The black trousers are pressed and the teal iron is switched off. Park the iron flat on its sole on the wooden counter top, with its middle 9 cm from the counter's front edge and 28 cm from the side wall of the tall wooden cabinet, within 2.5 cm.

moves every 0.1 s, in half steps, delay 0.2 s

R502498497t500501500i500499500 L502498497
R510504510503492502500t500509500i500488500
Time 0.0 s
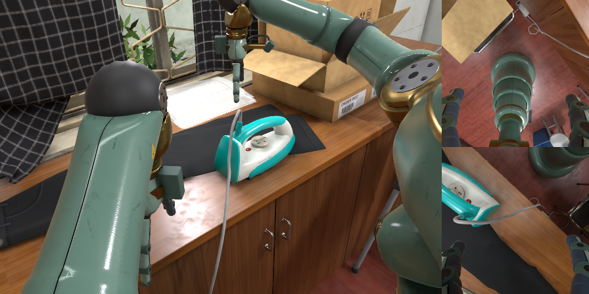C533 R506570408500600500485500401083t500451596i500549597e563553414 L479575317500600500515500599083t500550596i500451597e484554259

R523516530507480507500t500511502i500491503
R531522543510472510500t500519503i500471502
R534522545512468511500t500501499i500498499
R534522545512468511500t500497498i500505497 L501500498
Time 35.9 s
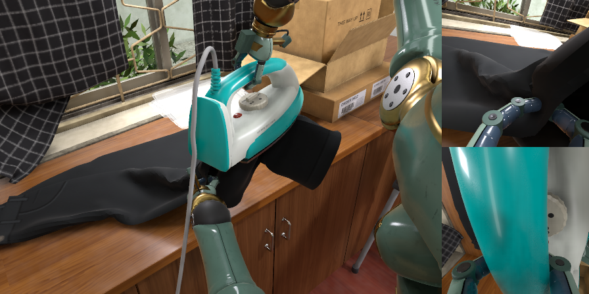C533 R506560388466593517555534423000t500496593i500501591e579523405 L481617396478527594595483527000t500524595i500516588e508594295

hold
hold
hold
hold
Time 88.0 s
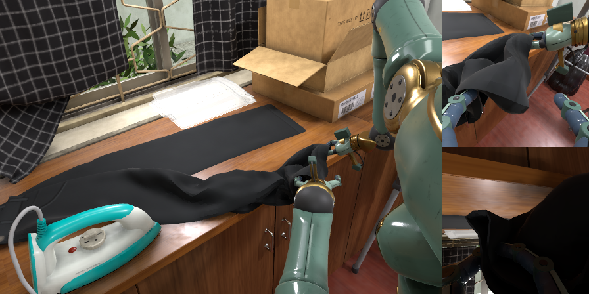C533 R554625433431555548442500418000t500481595i500489590e579539411 L546621397529538588596484476066t500539596i500462597e519602297

R507478578498512496500 L488482460
R506482577498512496500 L480482440
R504488578498514496500 L478490426
R503496573497512498500 L477512424500496500500
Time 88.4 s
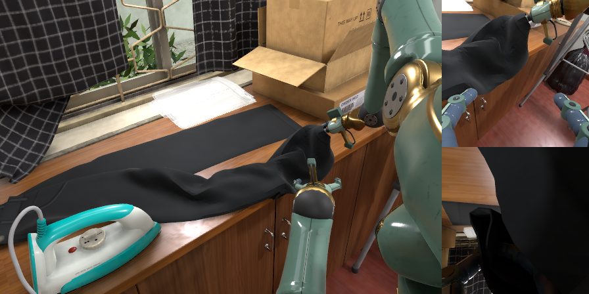C533 R555621451438558553435500424000t500481595i500489590e579535410 L543618389529538588596484476066t500539596i500462597e515604290

R502502567497512498500 L475532427500492500500
R500510563497512498500 L476544433500492500500
R497516561497510498500 L480550438502492501500
R495520560498510496500 L483544447502494501500
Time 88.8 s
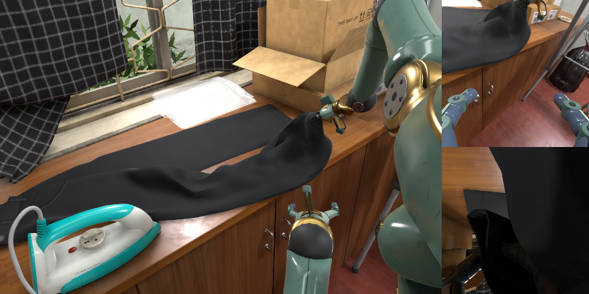C533 R555622465444560557429499430000t500481595i500489590e578539411 L538623375525538589597484480066t500539596i500462597e514608277

R496522558498510496500 L487532459500496500500
R496522558497510498500 L493516478
R496522558498510499500 L500504493
R497520554499510497500
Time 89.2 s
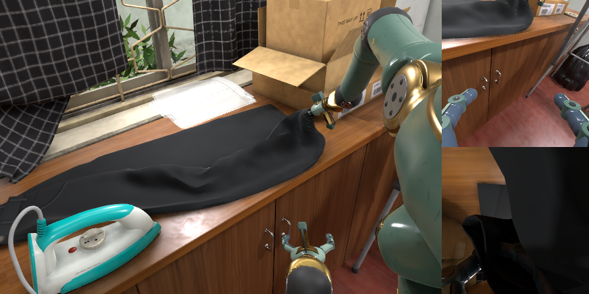C533 R554627481450563559423499436000t500481595i500489590e575552413 L534631365521538590597485483066t500539596i500462597e515610264

R498514542498508499500i500474464
R500506522498506499500
R501500506
hold
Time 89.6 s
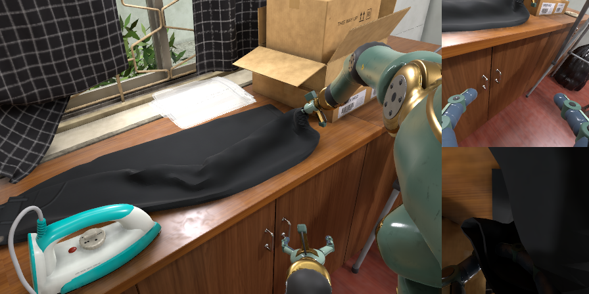C533 R553631490454565561420500440000t500481595i500489590e571566413 L534632365521538590597485483066t500539596i500462597e515610264

hold
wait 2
R503496495
L500500500
hold
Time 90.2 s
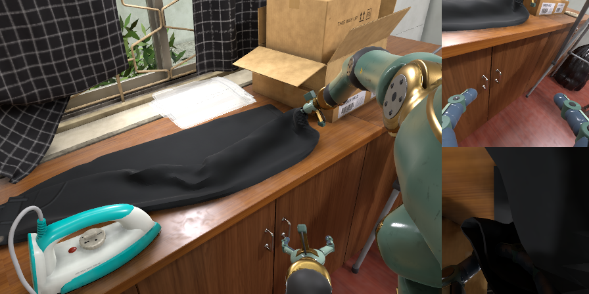C533 R553631490455565561420500441000t500481595i500489590e571566413 L534632365521538590597485483066t500539596i500462597e515610264

R501496496 L501498498
hold
hold
hold
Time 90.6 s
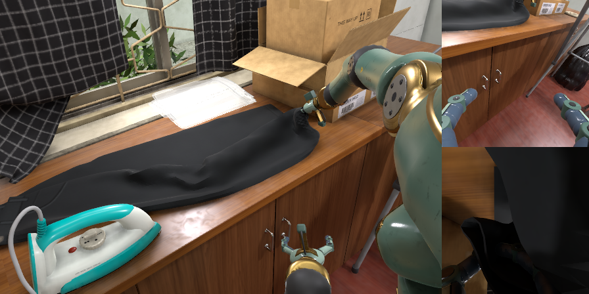C533 R553631490455565561420500440000t500481595i500489590e571566413 L534632365521538590597485483066t500539596i500462597e515610264

Rt500528484i500477471
Rt500514496i500493493
Rt500493502i500518506
Rt500485501i500544506
Rt500482501i500549504
Rt500489500i500534501
Rt500497500i500513499
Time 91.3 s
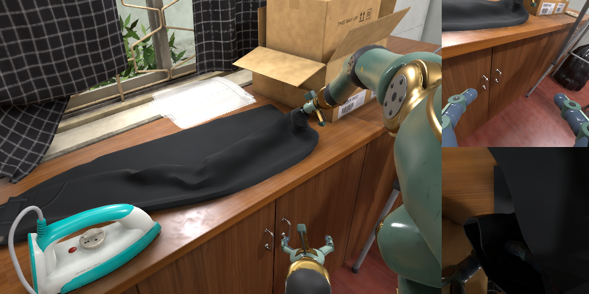C533 R553631490455565561420500441017t500475596i500504595e571566413 L534632365521538590597485483066t500539596i500462597e515610264

Rt500501500
R503496495i500499500
R506494492
R510486485i500499500
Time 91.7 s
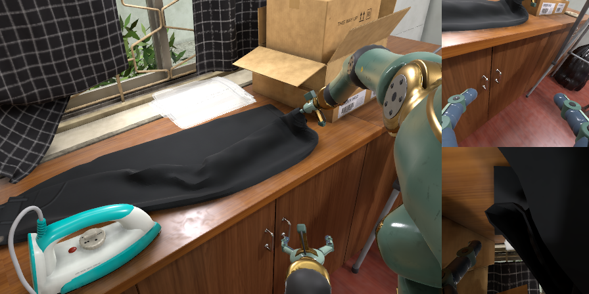C533 R553631490455565561420500441059t500465596i500535597e571566413 L534632365521538590597485483066t500539596i500462597e515610264

R519474479
R529464469
R537456460
R541450455
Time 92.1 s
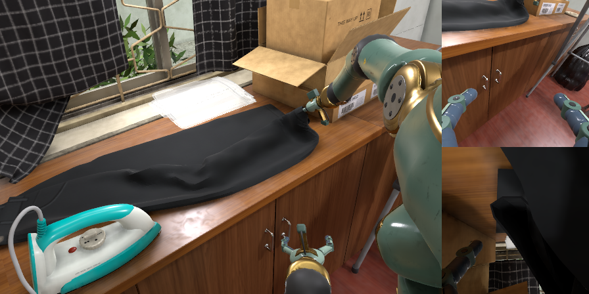C533 R556628487455565561420500441057t500466596i500534597e574555414 L534632365521538590597485483066t500539596i500462597e515610264

R542448453
R541448455
R542448456
R540452460
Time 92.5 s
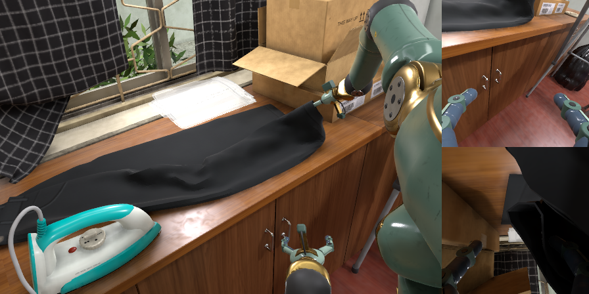C533 R565617478455565561419500441057t500466596i500534597e577538411 L534632365521538590597485483066t500539596i500462597e515610264

R535460463
R524472473
R511486488
hold
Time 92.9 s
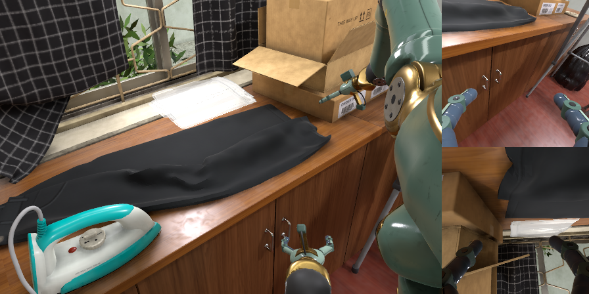C533 R572608471455565561419500441057t500466596i500534597e578530409 L534632365521538590597485483066t500539596i500462597e515610264

R501498498
hold
hold
hold
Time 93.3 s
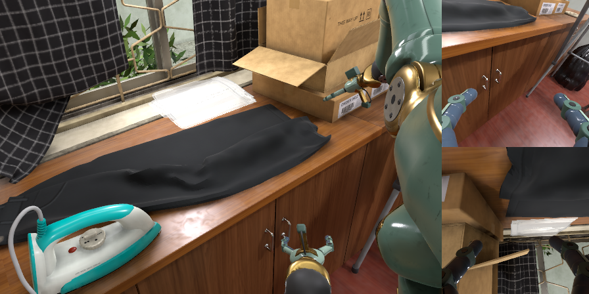C533 R573607469455565561420500441057t500466596i500534597e578528408 L534632365521538590597485483066t500539596i500462597e515610264

hold
hold
hold
hold
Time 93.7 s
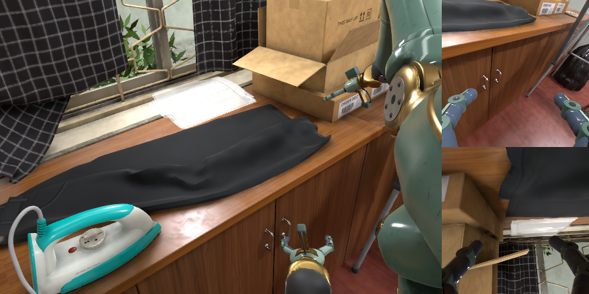C533 R573607469455565561420500441057t500466596i500534597e579528408 L534632365521538590597485483066t500539596i500462597e515610264

hold
hold
hold
hold
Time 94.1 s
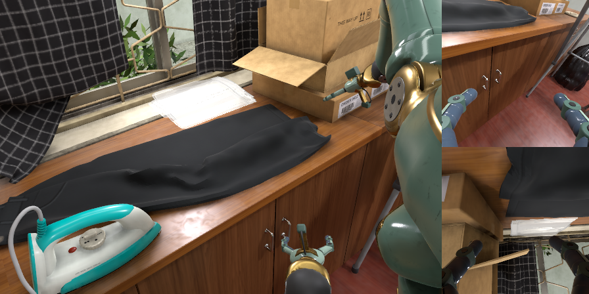C533 R573607469455565561420500441057t500466596i500534597e579528408 L534632365521538590597485483066t500539596i500462597e515610264

done
